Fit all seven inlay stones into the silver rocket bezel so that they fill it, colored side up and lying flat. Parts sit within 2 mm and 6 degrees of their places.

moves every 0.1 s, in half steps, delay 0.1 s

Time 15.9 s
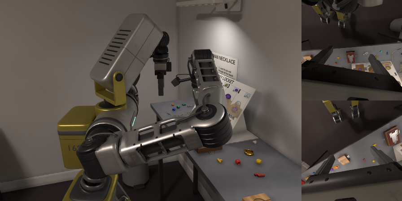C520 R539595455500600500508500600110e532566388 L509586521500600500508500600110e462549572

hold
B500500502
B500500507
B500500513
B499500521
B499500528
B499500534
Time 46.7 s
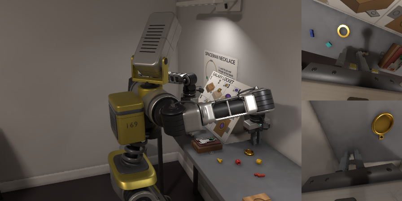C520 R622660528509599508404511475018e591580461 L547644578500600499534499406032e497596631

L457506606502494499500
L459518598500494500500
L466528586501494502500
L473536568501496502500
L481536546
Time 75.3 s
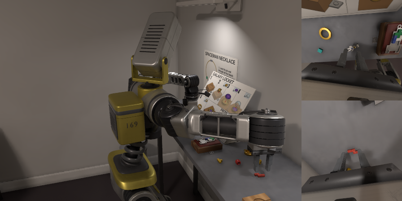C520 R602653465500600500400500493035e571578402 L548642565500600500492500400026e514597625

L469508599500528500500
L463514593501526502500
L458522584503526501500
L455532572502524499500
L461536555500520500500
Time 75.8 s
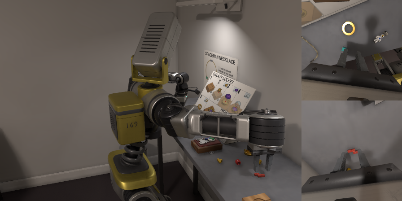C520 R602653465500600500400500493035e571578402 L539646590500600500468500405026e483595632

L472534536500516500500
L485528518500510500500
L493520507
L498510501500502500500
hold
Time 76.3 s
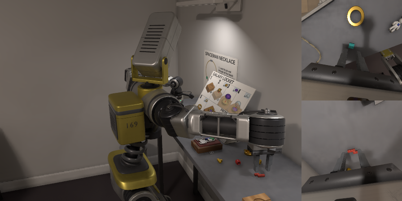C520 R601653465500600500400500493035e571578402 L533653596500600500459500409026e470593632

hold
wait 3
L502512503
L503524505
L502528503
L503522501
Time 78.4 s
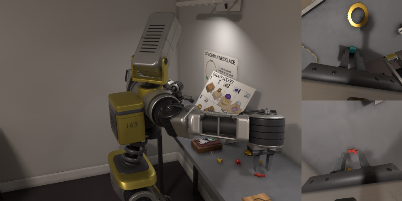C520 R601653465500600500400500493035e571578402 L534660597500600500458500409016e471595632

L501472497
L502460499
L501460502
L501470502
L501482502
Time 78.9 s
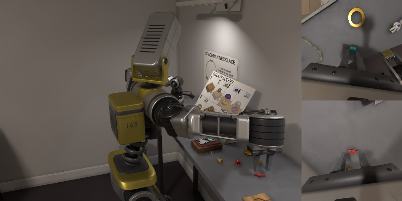C520 R602653465500600500400500493035e571578402 L534652597500600500458500409016e471593632

hold
L500498500
hold
hold
L504492495500498500500
L509482488500494500500
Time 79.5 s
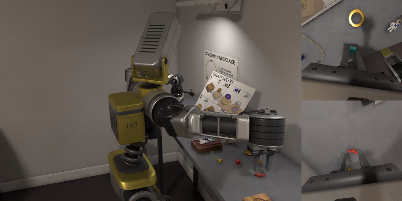C520 R601653465500600500400500493035e571578402 L534649597500600500458500409016e471593632

L518476472500490500500e538498505
L526476454501486502500
L531480432501482502500
L536488417500478500500
L537494407499476498500
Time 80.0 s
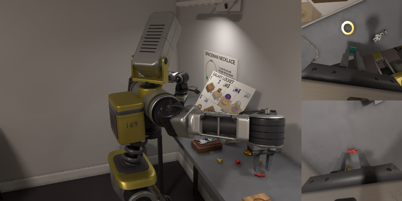C520 R602653465500600500400500493035e571578402 L540644585499600500470500405016e483594632

L537498403499474498500e615510477
L535498399500474500500e621506464
L532498396500474500500e619506453
L529500393500474500500
L525502396500476500500
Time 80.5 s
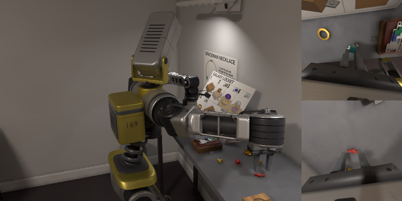C520 R602653465500600500400500493035e571578403 L549643559500600501493501400016e515597624

L524502397497476499500
L520504399497476499500
L517508405499476498500
L517512412499480498500
L516514434500484500500
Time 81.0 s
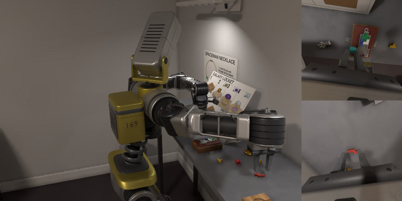C520 R602653465500600500400500493035e571578403 L555645532500600500515500401016e539599604

L512514455500488500500
L507510477
L502506492497496499500
L499504498
L498502501500500500500
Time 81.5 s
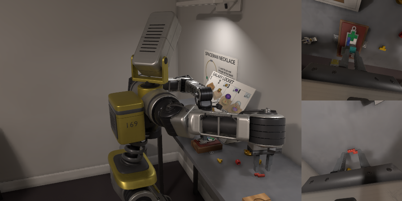C520 R601653465500600500400500493035e571578403 L557647524500600500523500403016e546601594

hold
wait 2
L503502501
L504504502
L503508501
L500508500
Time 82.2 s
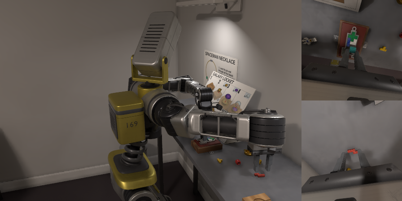C520 R602653465500600500400500493035e571578402 L557648524500600500522500402016e546601595

L500504500
L500500504
L500500507
L499500505
L499504503
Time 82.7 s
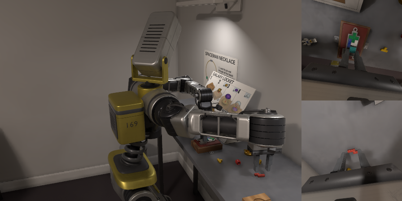C520 R601653465500600500400500493035e571578402 L557649525500600500522500402016e545602595

L501506502
L501506502
L501504502
L501504502
L503506501
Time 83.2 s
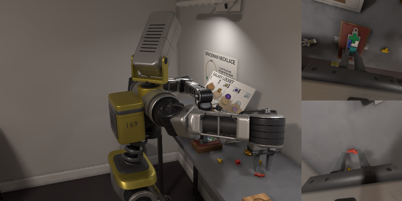C520 R601653465500600500400500493035e571578402 L558650525500600500522500402016e545602596

L503506498
hold
hold
L502502499
hold
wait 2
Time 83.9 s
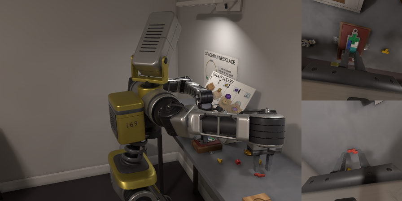C520 R601653465500600500400500493035e571578403 L558651525500600500522500403016e545602595

L502502499500500500519
hold
L501502497
hold
L499500498
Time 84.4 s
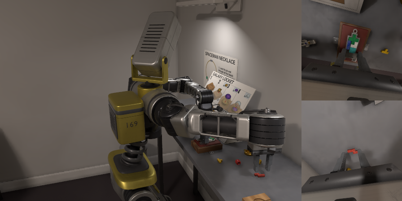C520 R601653465500600500400500493035e571578403 L558651525500600500522500403035e545602595

L499492498
L499484503
L497476523500502500500
L494474548500506500500
L488476576500510500500
L482482593500510500500
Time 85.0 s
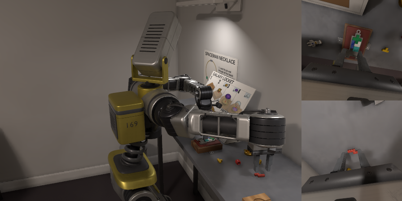C520 R602653465500600500400500493035e571578402 L558646529500600500520500402035e543600599

L480490601500512500500
L481494603500512500500
L482496605501512502500
L480494606501512502500
L479496604501512502500
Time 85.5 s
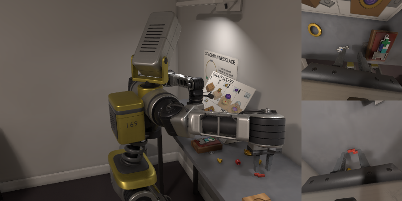C520 R602653465500600500400500493035e571578402 L553643556500600499510499400035e522598620

L479498600502512499500
L482502600502512499500
L484504604500512500500
L485504605501512502500
L483502606501512502500
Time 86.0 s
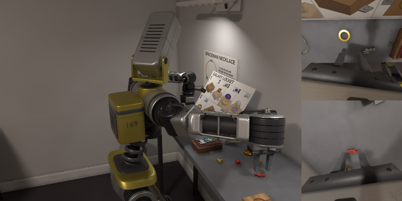C520 R601653465500600500400500493035e571578402 L548643583500600499499499400035e494596631

L483500606502512499500
L482498609502512499500
L481500608500514500500
L481502603500514500500
L480504601502512499500
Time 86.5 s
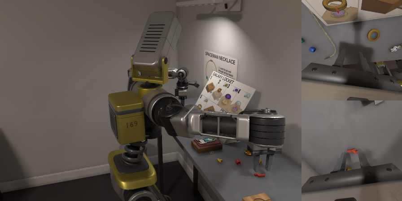C520 R601653465500600500400500493035e571578402 L543643612500600499488500401035e474592632

L480502601502512499500
L481498603501512502500
L484496604501512502500
L486498604500512500500
L486500604502512499500
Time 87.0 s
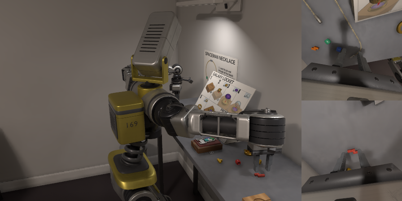C520 R601653465500600500400500493035e571578402 L538643639500600500477499403035e466591631

L486508604502514499500
L488516603502514499500
L489526593503512501500
L490534576503510501500
L493536554500508500500
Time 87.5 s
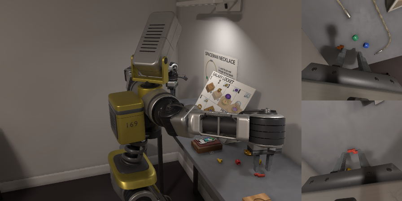C520 R601653465500600500400500493035e571578402 L534646666500600500466500406035e471592632

L496534535500506500500e515502502
L499524517
L499512505
L500506500
hold
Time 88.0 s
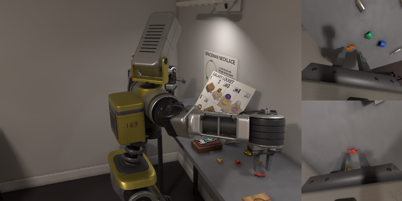C520 R602653465500600500400500493035e571578402 L533653675500600499462500408035e475594632

hold
hold
hold
L505512504
L507524507500502500500
L506528506
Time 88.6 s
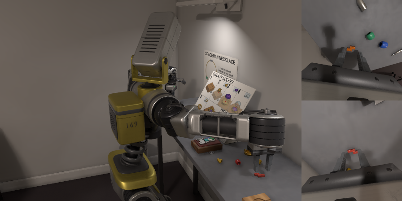C520 R601653465500600500400500493035e571578402 L533655675500600500462500408035e476594632

L502522503
L500514500
L500508500
L500504500
hold
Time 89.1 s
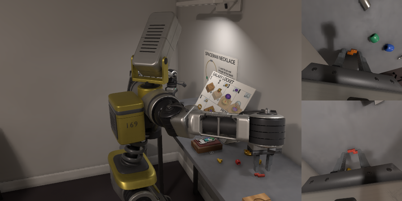C520 R602653465500600500400500493035e571578402 L534660676500600500461500408035e477595632

hold
hold
hold
L500500500500500500481
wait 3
L500492500
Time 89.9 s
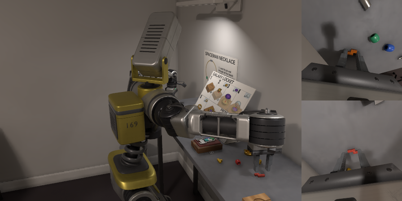C520 R601653465500600500400500493035e571578402 L534660676500600500461500408025e477595632

L501482502
L501470502
L498460501
L497458499
L500466500
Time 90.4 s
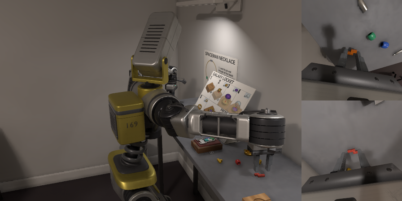C520 R602653465500600500400500493035e571578402 L534653676500600500461500408025e477594632

L500480500
hold
hold
hold
L501494495
L504486484500498500500
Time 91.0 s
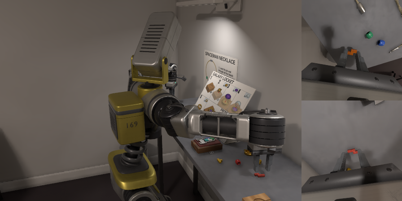C520 R601653465500600500400500493035e571578402 L534649676500600500461500408025e477593632

L507478461500494500500
L511478437500492500500
L512478416500490500500
L510482400500488500500
L509490392498486501500
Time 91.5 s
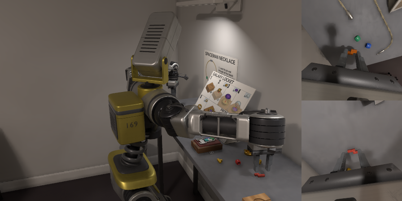C520 R602653465500600500400500493035e571578402 L536644663500600501466501406025e471592632

L512498389497486499500
L516504392497488499500
L517506394498488501500
L519504392498488501500
L520500391500486500500
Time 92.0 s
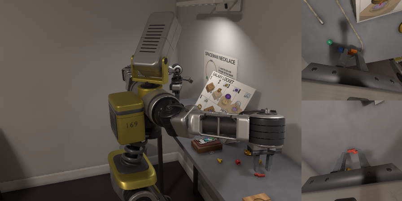C520 R601653465500600500400500493035e571578402 L539643635500600500478500403025e467591631

L518500391500486500500
L515502390497488499500e539504507
L511502388497488499500e547502504
L512500385498486501500e563504504
L515498386498486501500
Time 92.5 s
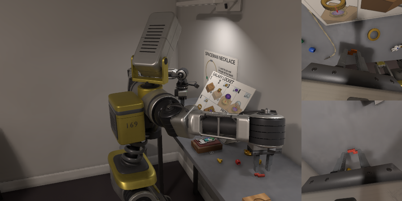C520 R601653465500600500400500493035e571578402 L544644603500600500490500400025e480593632

L518496388500488500500
L516498387500488500500
L512502389500486500500
L514502393497486499500
L518498395497486499500
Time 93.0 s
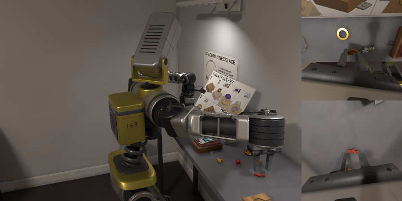C520 R602653465500600500400500493035e571578402 L547643576500600501501501400025e501595630

L519496397500486500500
L515496397500486500500
L512498397500488500500
L513502398497488499500
L514508405497488499500
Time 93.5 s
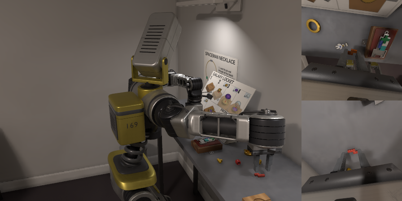C520 R602653465500600500400500493035e571578402 L551643548500600501513501401025e529597615

L513514414500488500500
L510518428500492500500
L506518445499494498500
L504514467
L503508486
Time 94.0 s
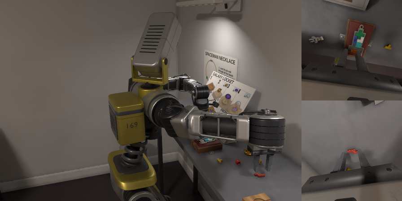C520 R602653465500600500400500493035e571578402 L554646527500600500522501402025e544600598

L501504497
hold
hold
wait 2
L502504499500498500500
L501506497500496500500
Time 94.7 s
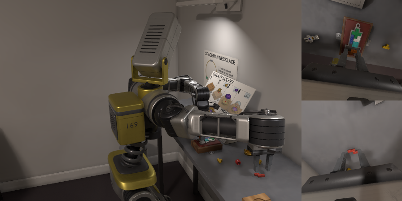C520 R601653465500600500400500493035e571578402 L554648525500600500522500402025e545601596

L501508497
L502508499
L503506501
L503504501
L505502501
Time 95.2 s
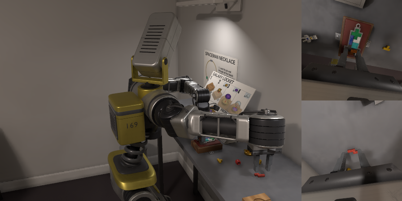C520 R602653465500600500400500493035e571578402 L555649525500600500524500403025e545602596

hold
L503502501
L502502499
L502504499
L500504500
